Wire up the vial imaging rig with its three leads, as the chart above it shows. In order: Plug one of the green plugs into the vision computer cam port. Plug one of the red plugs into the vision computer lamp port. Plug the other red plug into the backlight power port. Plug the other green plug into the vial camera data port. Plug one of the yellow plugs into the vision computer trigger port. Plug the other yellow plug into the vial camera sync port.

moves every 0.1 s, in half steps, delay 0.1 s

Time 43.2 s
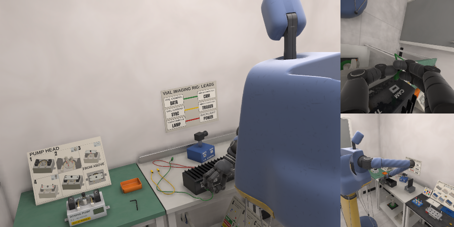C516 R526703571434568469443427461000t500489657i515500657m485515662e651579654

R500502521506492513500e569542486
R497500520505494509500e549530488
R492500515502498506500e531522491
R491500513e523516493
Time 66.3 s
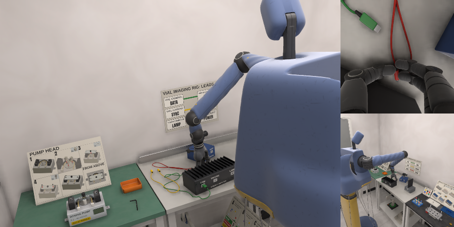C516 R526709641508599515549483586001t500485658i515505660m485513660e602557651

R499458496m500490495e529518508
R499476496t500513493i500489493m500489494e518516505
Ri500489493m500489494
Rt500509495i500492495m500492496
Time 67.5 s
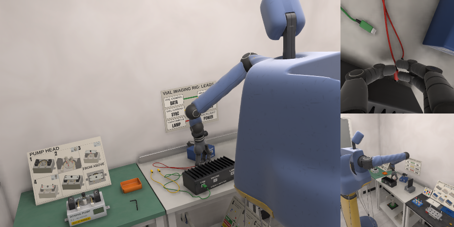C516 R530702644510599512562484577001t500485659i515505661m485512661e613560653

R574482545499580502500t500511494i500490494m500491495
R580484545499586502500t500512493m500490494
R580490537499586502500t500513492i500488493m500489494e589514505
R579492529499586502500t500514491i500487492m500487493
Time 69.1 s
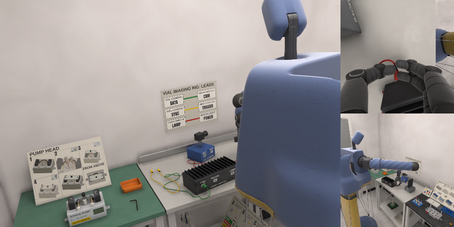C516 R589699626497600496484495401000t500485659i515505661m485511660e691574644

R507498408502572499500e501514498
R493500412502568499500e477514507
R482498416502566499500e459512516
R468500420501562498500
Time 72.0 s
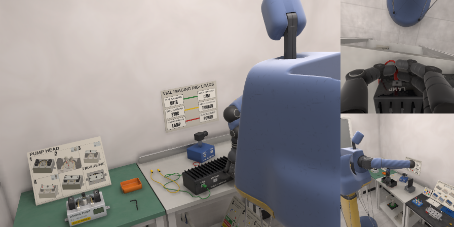C516 R568703599498600504409499459000t500485659i515505662m485511661e651578654

R484498523
R485496521t500509495i500492495m500492496
R491496511t500511494i500491494m500491495
R496498501t500513493i500489493m500490494
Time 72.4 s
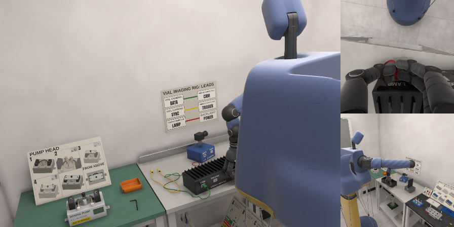C516 R567703601498600504409499459001t500485660i515505661m485511661e651578654

R500498494t500514491i500488492m500488493
Rt500515491i500487492m500487493
Rt500516490m500487492
Rt500513492i500489493m500489494
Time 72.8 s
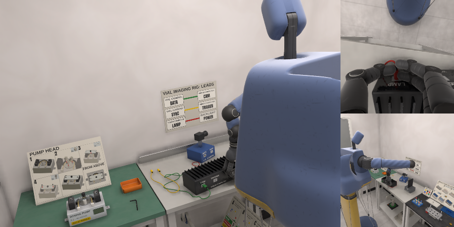C516 R567703601497600504409499459000t500485660i515504661m485511661e651578654

Rt500511494i500491495m500491495
Rt500509495i500493496m500493496
hold
Rt500508495
Rt500504496i500500497m500498497
R499498498t500496499i500510498m500506498
Rt500493501i500516499m500510499
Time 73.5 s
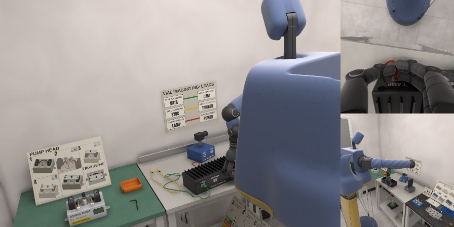C516 R567703601498600504409499459003t500484659i515507660m485512660e651578654

Rt500492501i500516500m500510500
R499496496t500494500i500510501
Rt500498499i500503500m500502500
hold
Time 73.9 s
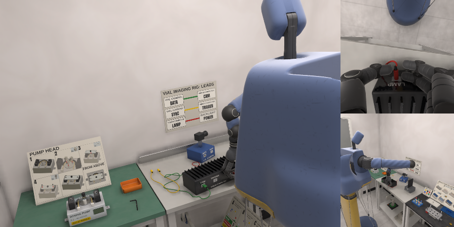C516 R567703601497600504409499459022t500477659i515521660m485521660e651578654

R501490496e506488500
R505472488
R500452485503502503500
R484434503514506511500
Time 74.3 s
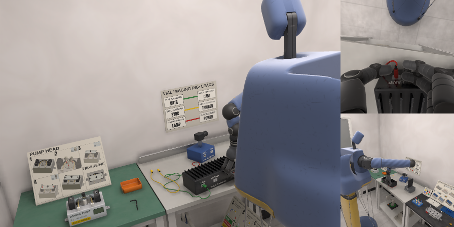C516 R567698600496600505409499460022t500477659i515521660m485521660e651574654

R462426528525512520500
R437434554529516527500e502468501
R423452572527518528500e502484501
R414468585519520524500e501494502
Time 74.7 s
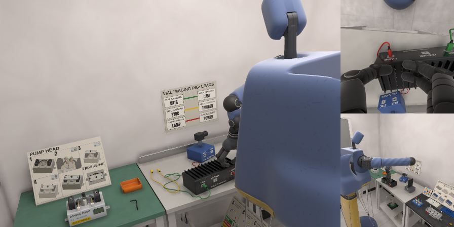C516 R555684611481595523406489468022t500477659i515521660m485521660e650567655

R411484588506520515500e494498502
R408496591492520502500e480498502
R408506591481518493500e457498504
R411516586470518484500e426486503
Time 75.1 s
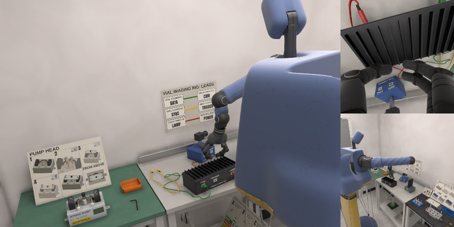C516 R536683630482596523403486483022t500477659i515521660m485521660e642566655

R420528582464518477500e402480499
R429528571471516479500e399490496
R447544553478512483500e415522495
R471542529490506493500e450532500
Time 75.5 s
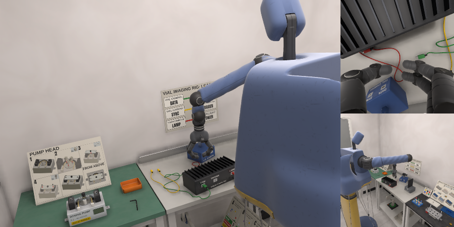C516 R521693646500600500400500497022t500477659i515521660m485521660e622565655

R492536509498502499500
R501520498
R501504496
hold
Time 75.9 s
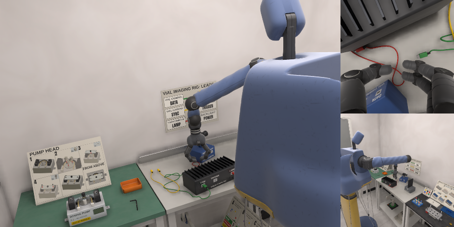C516 R520696647500600500400500497022t500477659i515521660m485521660e620568654

hold
R499506490500488500500
R501518483500472500500
R503530474502456499500
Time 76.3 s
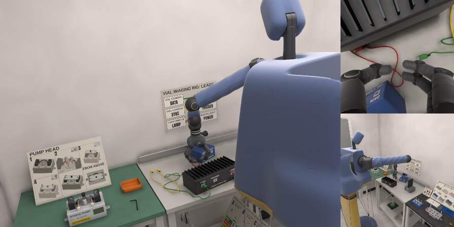C516 R520699645500600500401500487022t500477659i515521660m485521660e619569654

R506536469502446499500
R506538471500446500500e483506499
R503534476500456500500e485508498
R502528485500472500500
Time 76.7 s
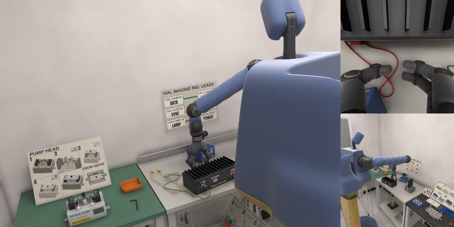C516 R521708639500600500413500450022t500477659i515521660m485521660e616570654

R501528489500486500500
R501524496
R501524496t500506500i500496500m500496500
Ri500495500m500495500
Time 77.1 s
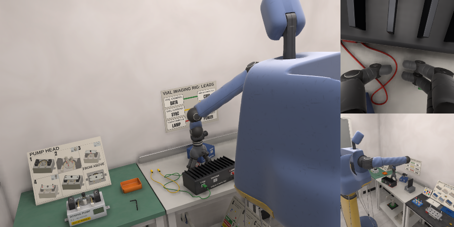C516 R522713639500600500415500447020t500478658i515520660m485520660e615574654

R499502498
Rt500503500i500495500m500495500
Rt500503500i500496500m500496500
Ri500496500m500496500
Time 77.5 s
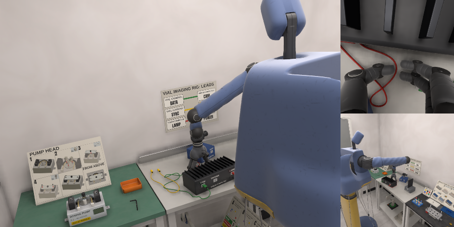C516 R521713639500600500415500447008t500484658i515514659m485514659e615574654

Rt500503501i500496501m500496501
Rt500503501i500496501m500496501
Rt500503501i500496501m500496501
Rt500504500i500496500m500496500
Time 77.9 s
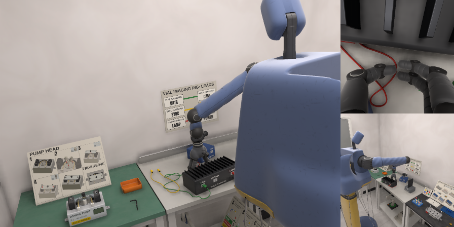C516 R521713639500600500415500447000t500488658i515510660m485510660e615574654

Rt500504500i500496500m500495500
Rt500504500i500496500
Rt500503501i500496501m500496501
Rt500504501i500496501m500496501
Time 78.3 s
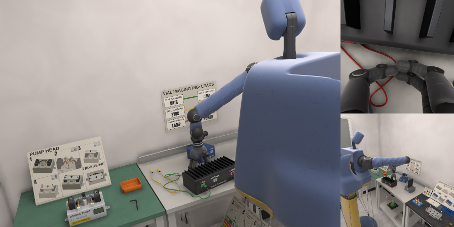C516 R521713639500600500415500447000t500491659i515506660m485506660e615574654

Rt500499500i500499500m500499500
R501504498t500503498i500497498m500497498
Rt500507495i500494496m500494496
Rt500510495i500492496m500492496
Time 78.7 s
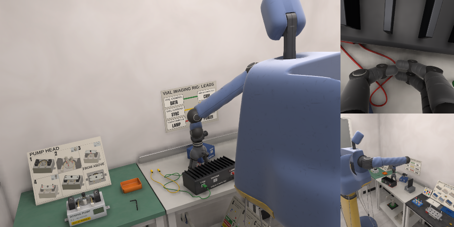C516 R521713639500600500415500447000t500491658i515505660m485505660e615574654

Rt500510495
hold
hold
R499484498
R498462501
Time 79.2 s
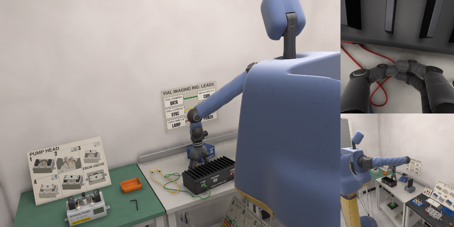C516 R522713639500600500415500447000t500492659i515505660m485505660e615574654

R497444503500498500500t500509494
R501438502500496500500e509458502
R504430505500494500500
R507422510500490500500
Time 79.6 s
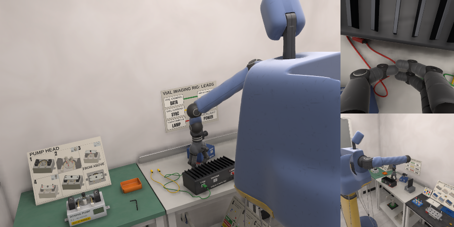C516 R522702640500600500416500445000t500492659i515505660m485505660e618565654

R510422512499486498500
R512422511499486498500
R510422512499486498500e520452498
R512426511499486498500e520448496
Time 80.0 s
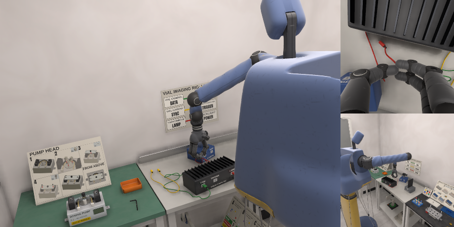C516 R524686643500600500422500438000t500492659i515505660m485505661e623555654

R509438508500488500500
R506454505500492500500
R502476501499496498500
hold
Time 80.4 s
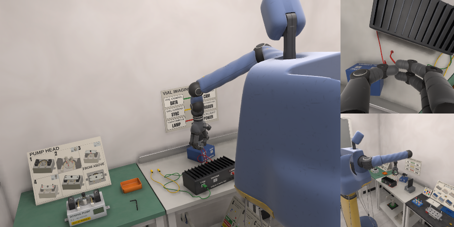C516 R526674645499600500427500432000t500492659i515505660m485505661e626548653

hold
hold
hold
R501496496
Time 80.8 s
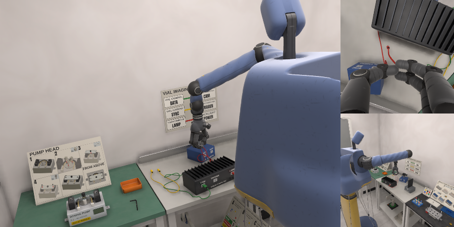C516 R526674645500600500427500432000t500492659i515505660m485505661e626548653

R501496496
R501494496
hold
hold
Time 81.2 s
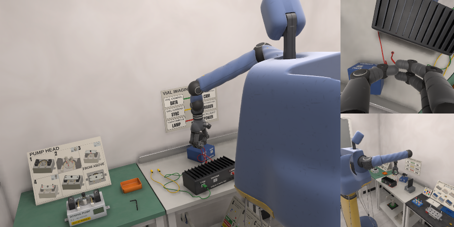C516 R526674645500600500427500432000t500492659i515505660m485505661e626548653

hold
hold
hold
hold
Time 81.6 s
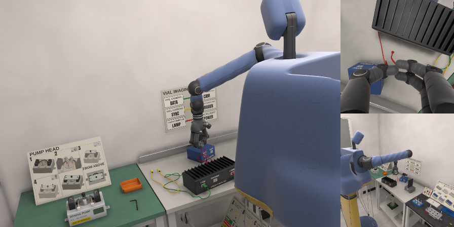C516 R526674645500600500427500432000t500492659i515505660m485505660e626548653

hold
hold
hold
hold
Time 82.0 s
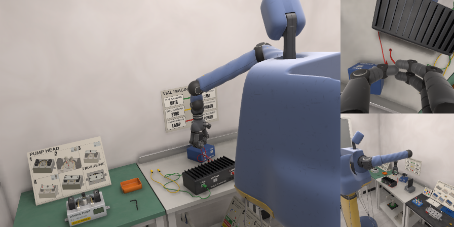C516 R526674645500600500427500432000t500492659i515505660m485505660e626548653

hold
hold
hold
hold
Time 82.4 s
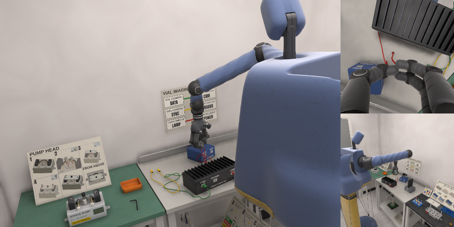C516 R526674645500600500427500432000t500492659i515505660m485505660e626548653

hold
hold
hold
hold
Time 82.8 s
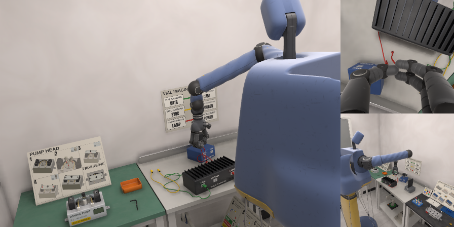C516 R526674645500600500427500432000t500492659i515505660m485505660e626548653

hold
hold
hold
hold
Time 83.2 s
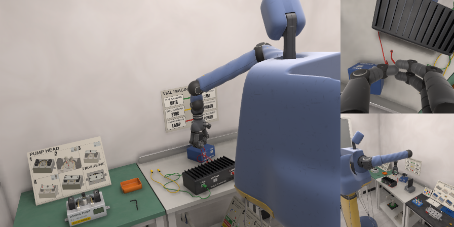C516 R526674645500600500427500432000t500492659i515505660m485505660e626548653

hold
hold
hold
hold
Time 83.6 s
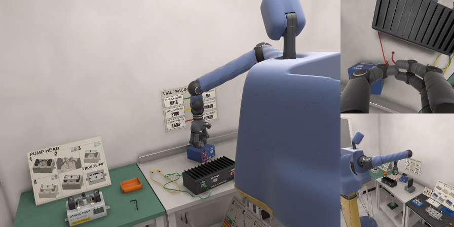C516 R526674645500600500427500432000t500492659i515505660m485505660e626548653

hold
hold
hold
hold
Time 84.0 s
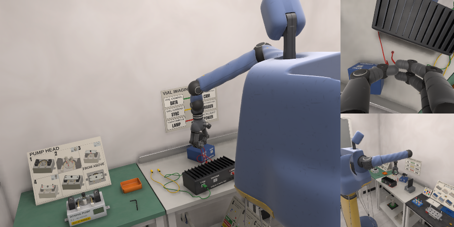C516 R526674645500600500427500432000t500492659i515505660m485505660e626548653

hold
hold
hold
hold
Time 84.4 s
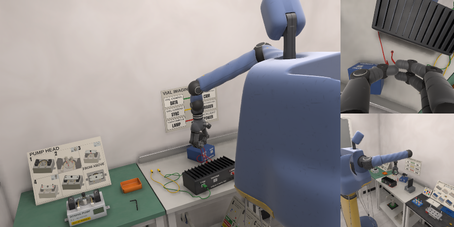C516 R526674645500600500427500432000t500492659i515505660m485505660e626548653

hold
hold
hold
hold
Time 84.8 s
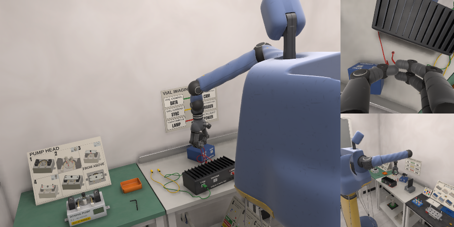C516 R526674645500600500427500432000t500492659i515505660m485505660e626548653

hold
hold
hold
hold
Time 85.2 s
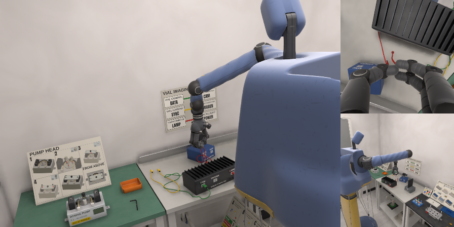C516 R526674645500600500427500432000t500492659i515505660m485505660e626548653

hold
hold
hold
hold
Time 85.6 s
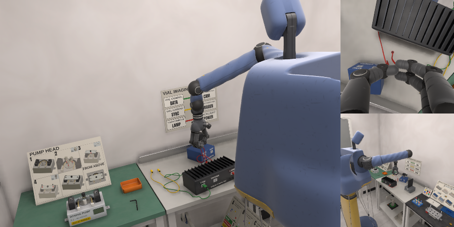C516 R526674645500600500427500432000t500492659i515505660m485505660e626548653

R521496506
R543496519502498499500
R566494533
R581494541500496500500e581496499
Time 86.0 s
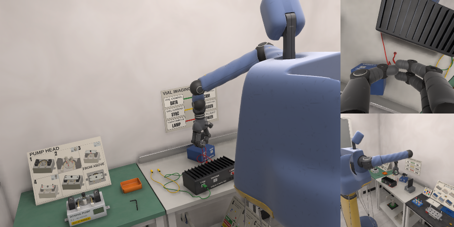C516 R532673648500600501428501431000t500492659i515505660m485505660e634548654

R588494543e584494496
R588492539500498500500
R590494530499498498500
R592496517499496498500
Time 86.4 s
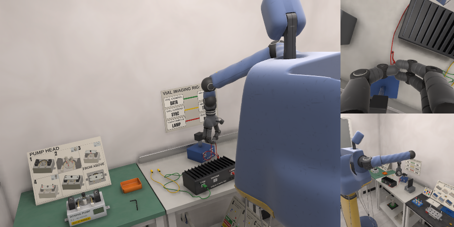C516 R553673658500600500429500429000t500492659i515505660m485505660e654547652

R596496499e596504485
R595498483500496500500e596502480
R589500464e588506479
R586500452501496498500e585512477
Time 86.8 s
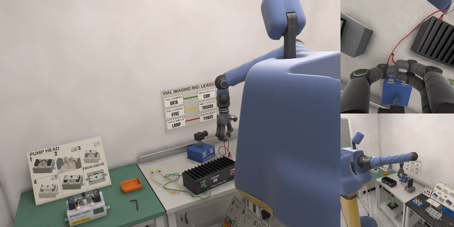C516 R571673657499600500431500427000t500492659i515505660m485505660e674547648

R582500445499496498500e582510474
R582502445499496498500
R579504458499496498500
R578506473
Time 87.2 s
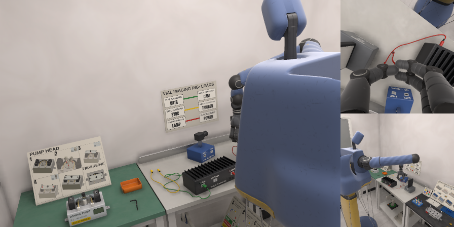C516 R589674646500600501433500426000t500492659i515505660m485505660e692550642

R574510489
R570510503
R564512511e561516468
R555516511e556514471
